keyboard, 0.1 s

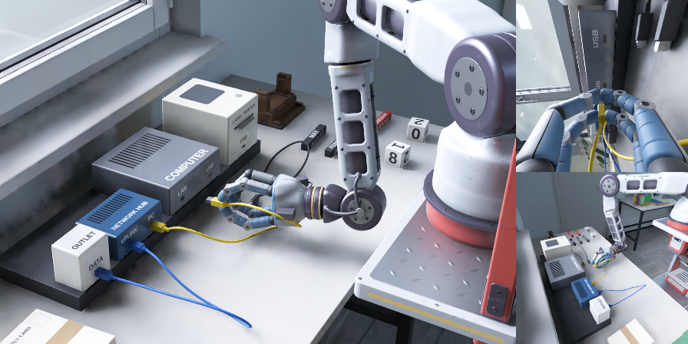R -35 854 1339, -97 11 23, 10 99 -5, 0, tips 18 -6 142, 18 4 141, -18 10 144, -18 -11 144. Base. Camera 1661, 1 51 86, 100 -2 0

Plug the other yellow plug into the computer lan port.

> a2 f1 w1
